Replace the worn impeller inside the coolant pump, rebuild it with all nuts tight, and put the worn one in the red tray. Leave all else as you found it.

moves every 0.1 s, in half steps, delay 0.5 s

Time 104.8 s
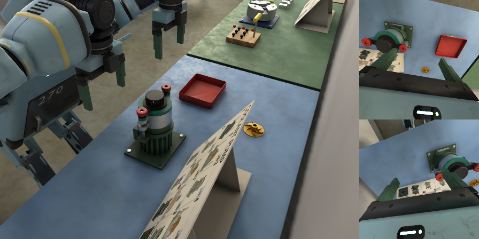C541 R456613396500600500551500586110e416571332 L494606451501600500550500587110e504572524

hold
B500503501
B500509503
B500517506
B500524509
B500529511
B500530511
B501527509
B501521507
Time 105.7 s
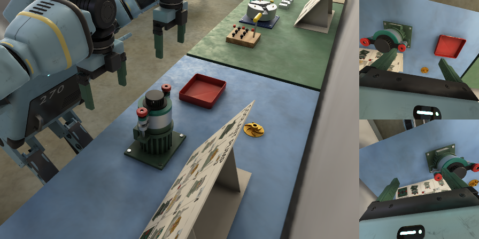C541 R457613398500600500550500587110e417571334 L495606453501600500549500587110e505572526

B500513505
hold
hold
hold
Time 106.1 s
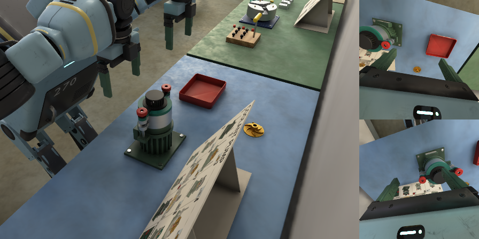C541 R465613412500600500547500588110e426571345 L502606467501600500546500589110e508572539

hold
hold
hold
hold
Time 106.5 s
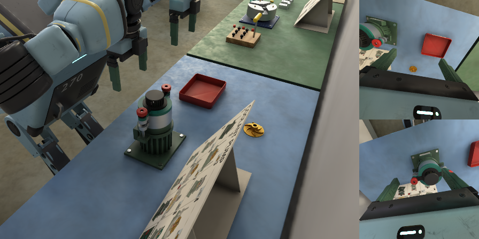C541 R468613417500600500546500589110e431571351 L504606473501600500545500589110e510572547

R508502487500506500460 L489508506500504500460
R519504473500512500460 L477516516500510502460
R527506460500516500460 L463526528500518502460
R532506455500518500471 L452534535500524500471
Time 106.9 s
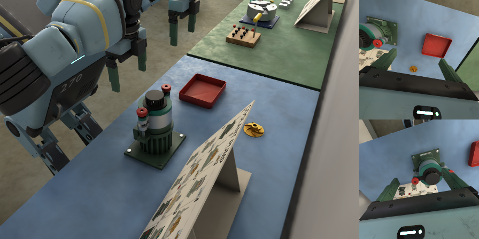C541 R468613416500600500546500589110e431571350 L504606472501600500545500589110e510572546

R527506462500516500500 L449538536500526500500
R518504475500520500500 L454534535500524500500
R508502487498552498500e488484500 L465524525500518502500
R503500496498588498500e483472503 L477514514502510502500
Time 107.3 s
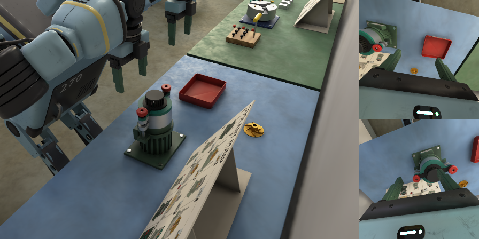C541 R471614412500600500551500586081e431572349 L500608475500600500550500587081e510573548

R500498500500608500500 L489506506
R500500500502612500500e485472508 L498502502500502500500
R500500500500612500500
R500500500500612500500
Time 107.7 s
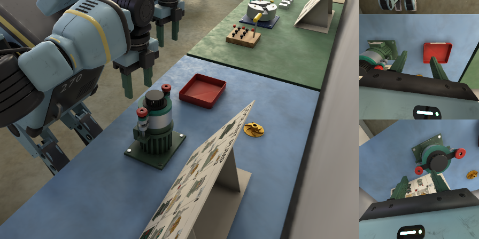C541 R476615405500600500571500571059e428573347 L490616483501600499566500576059e509578556

R500498500500612498500e482466511
R500500500500612498500 L500500500
R500500500500612500500
R500500500500612500500e483468517
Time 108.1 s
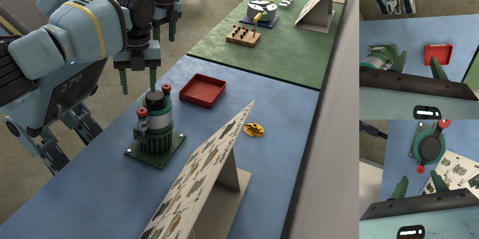C541 R476615405500600500600500497059e425567348 L488617483500600500567500574059e509578556

R500500500500612500500
R500500500500610498500e480464521
R500500500500606498500
R500498500500604500500e492484509
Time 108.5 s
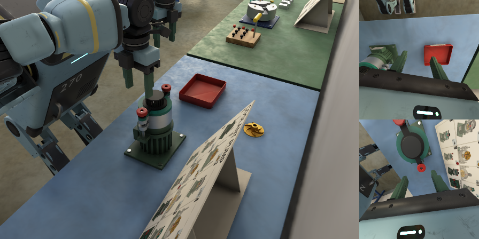C541 R476615405500600500572500431059e422562350 L488617484500600500567500574059e509578556

R500500500502602500500e497496504
R502500498500602500500e498498502
R500500500500576500500
R500500502500534500500
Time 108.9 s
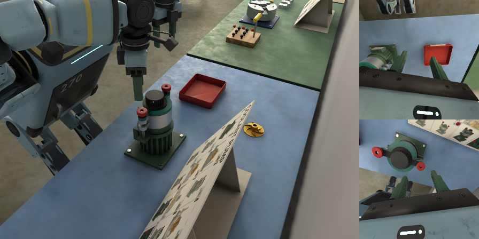C541 R476615405500600500499500400059e419555354 L488617484500600500567500574059e509578556

R498500500500508500500
hold
R500500500
hold
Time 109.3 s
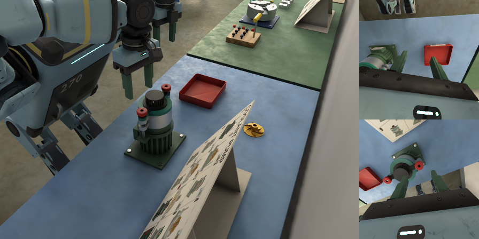C541 R476615405500600500431500427059e417553356 L488617483500600500567500574059e509578556

hold
hold
R500504498500504500500e505508495
R503508496500508500500e508514489
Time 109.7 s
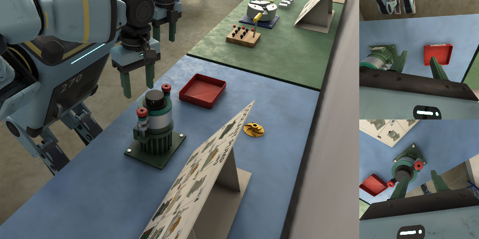C541 R476615405500600500426500433059e417552356 L488617483500600500567500574059e509578556

R503514494500514500500e511520486
R505518495500518500500e512522486
R505520495500520500500e512522488
R503518496500518500500e510518489
R503514496500514500500e508516491
R502508498500508500500e506514491
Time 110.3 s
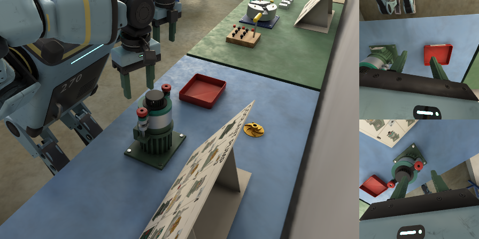C541 R476616405500600500424500435059e418554355 L488617484500600500567500574059e509578556

hold
hold
hold
hold
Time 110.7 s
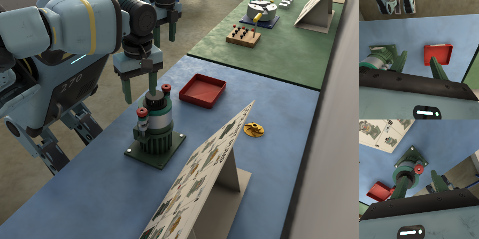C541 R477620404500600500415500447059e421559352 L488617484500600500567500574059e509578556

hold
hold
hold
R500512500500496500483e508518491
R498526498500492500500e515536482
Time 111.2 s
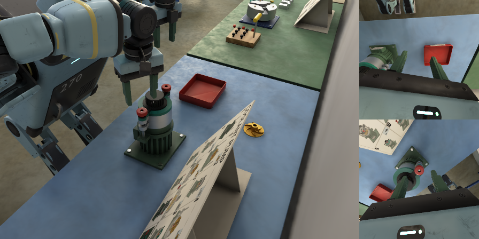C541 R477620403500600500414500449059e421560351 L488617484500600500567500574059e509578556

R498542498500494500500e518546477
R500546500500496498500e519546481
R500540500
R502524500
R500510500
hold
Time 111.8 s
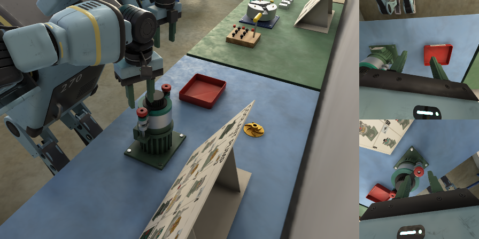C541 R477625403500600500416500446042e424566348 L488617483500600500567500574059e509578556

R500500500
hold
R500500500500500500460 L500500500500506500483
R500500500500500500460 L500500500500542500500e502502498
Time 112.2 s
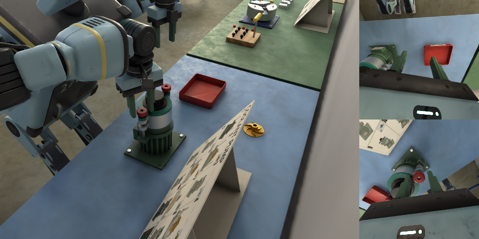C541 R477631403501600500416501445042e425570347 L488617484500600500567500574059e509578556

R500500500500500500466 L500500500500582500500
L500500500500600500500
L500500500500604500500e512518492
L500500500498604500500
R500500500500494500500 L500500500498604502500
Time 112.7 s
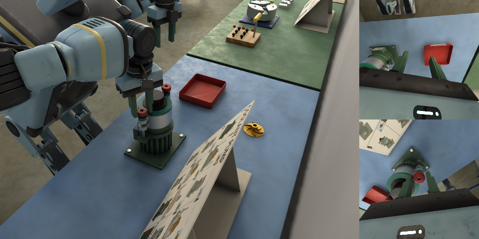C541 R477631403501600500416501445030e425570347 L488617484500600500571500570047e509578556

R500500500498458502500 L500500500500604500500e510516489
R500500500498418502500 L500500500500604500500
R500500500500400500500 L500500500500604500500
R500500500500396502500 L500500500498604500500e510520488
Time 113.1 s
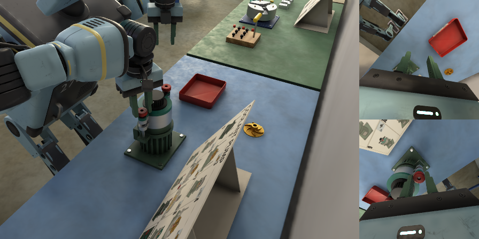C541 R477631403501600500416501445029e425570347 L488617484500600500600500504042e511581555

R500500500500396502500 L500500500498604500500
R500500500498396500500e507518495 L500500500500604500500e510518489
R500500500498396500500 L500502500500604500500e502504498
R500500500498396500500 L498500500500604500500e500498498
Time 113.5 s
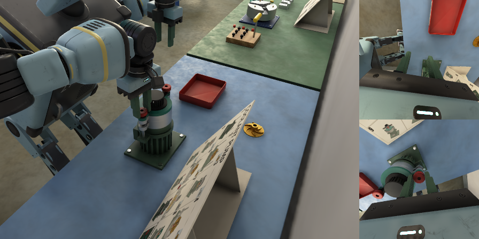C541 R477631403501600500452500412029e427574345 L488617484500600500568500426042e514587552

R500500500498396500500 L498500500500604500500e502500502
R500500500498396500500 L500500500498598500500e500502500
R500500500498396500500 L500500500498562500500
R500500500498396500500 L500500500500522500500
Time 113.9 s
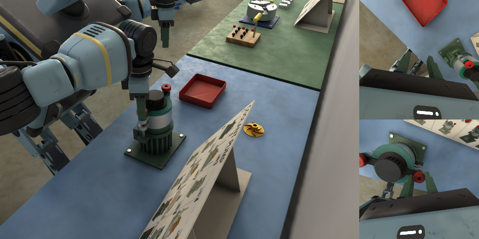C541 R477631403500600500527500404029e428579344 L489617483500600500497500400042e516590550

R500500500498396500500e506516499
R500500500498396500500
R500500500498396500500
R500500500500396500500e504514499
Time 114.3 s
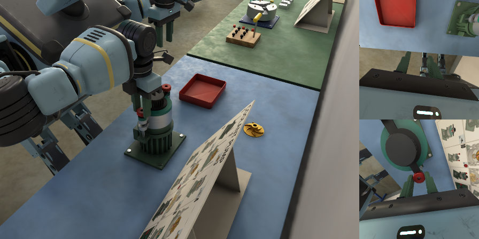C541 R477631403500600500586500450029e430584343 L488617484501600500437500422042e516590550

R500500500500396500500
R500500500500396500500
R500500500500396500500
R500500500498398500500e506514501
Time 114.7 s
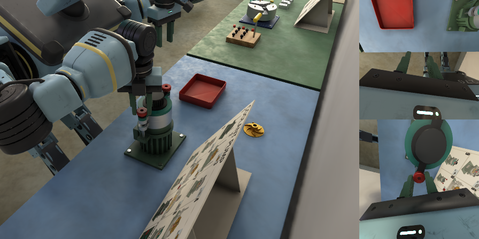C541 R477631403500600500597500524029e431588343 L488617484501600500436500423042e516590550

R500500500498398500500e498488502
R500500500498396500500
R500500500498396500500e502504500
R500498500498402500500
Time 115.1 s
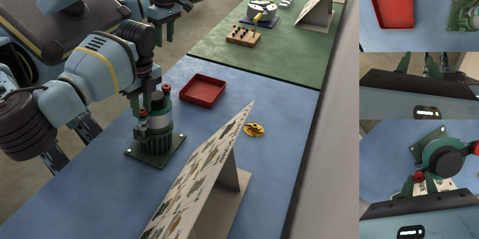C541 R477631403500600500552500585029e433592343 L488617483500600500436500423042e516590550

R500500500498438500500
hold
hold
R500500500498500500500
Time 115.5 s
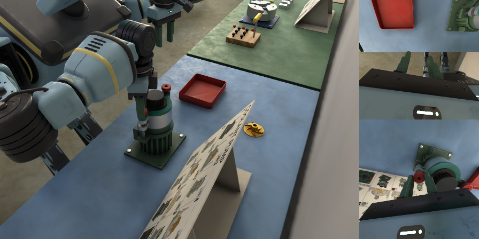C541 R477631403500600500479500598029e433592343 L488617483500600500436500423042e516590550

R500500500498500500510
R500500500498500500508
hold
hold
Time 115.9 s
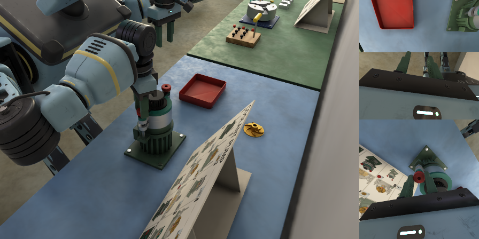C541 R477631403500600500453500588029e433594343 L488617483500600500436500423042e516590550

R500500500500508500500
R500500500500546500500
R500500500500588500500e494484499
R500500500502608500500
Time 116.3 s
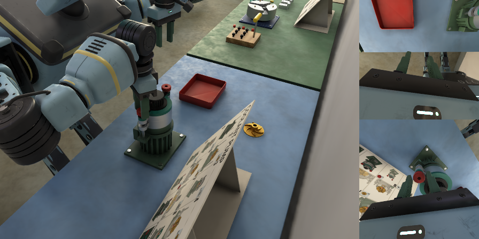C541 R477631403500600500453500588037e433594343 L488617484500600500436500423042e516590550

R500498500502612500500e492476501
R500498500500612500500
R500500498500612498500
R500500500500612498500e492480501
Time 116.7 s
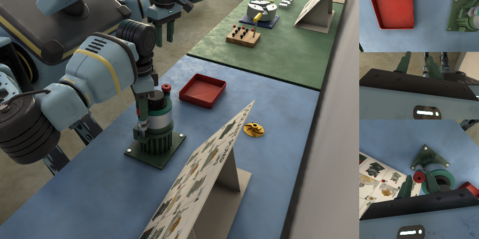C541 R477631403500600500475501597037e433593343 L488617483500600500436500423042e516590550

R500500500502612500500
R500500500502612500500
R500500500500612500500e491476503
R500500500500612500500
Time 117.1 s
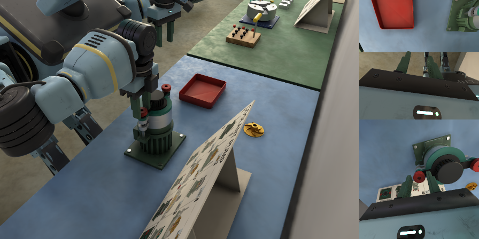C541 R477631403500600500554500584037e432588343 L488617483500600500436500423042e516590550

R500498502500612498500
R500500500500614498500e491474505
R500500500500612500500
R500500500502612500500
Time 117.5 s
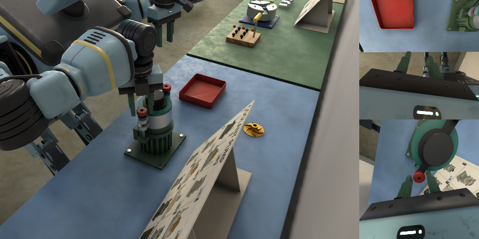C541 R477631403500600500599500516037e430585343 L488617484500600500436500423042e516590550

R500500500502612498500e489474506
R500500498500612498500
R500500500500612500500
R500500500500612500500e492472511
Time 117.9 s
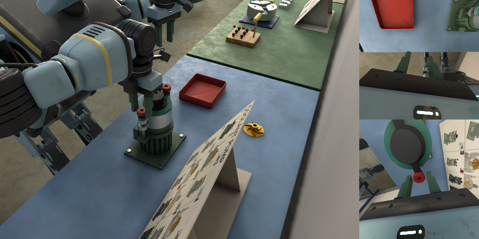C541 R477631403500600499571499430037e428578345 L488617483501600500436500423042e516590550

R500500500500612500500
R500498500500612500500
R500500500500612498500e490470512
R500500500500612498500
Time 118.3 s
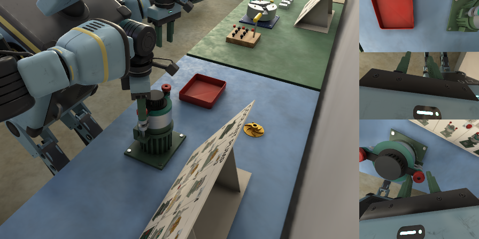C541 R477631403500600500496500400037e426573346 L488617484500600500436500423042e516590550

R500500500502612498500
R500500500502612500500e489468518
R500500500500606500500
R500498500500568500500
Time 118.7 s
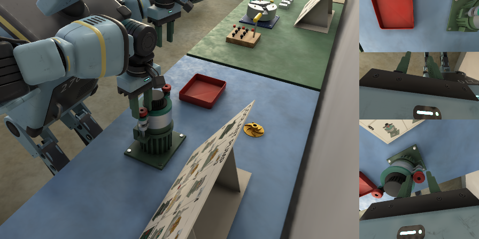C541 R477631403500600500423500436037e424566349 L488617483500600500436500423042e516590550

hold
hold
hold
R500500500500500500463
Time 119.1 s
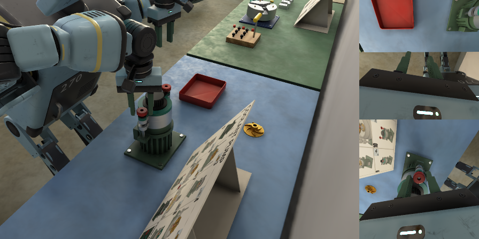C541 R477631403500600500400500503037e422562351 L488617483500600500436500423042e516590550

hold
hold
hold
R500500500500492500500
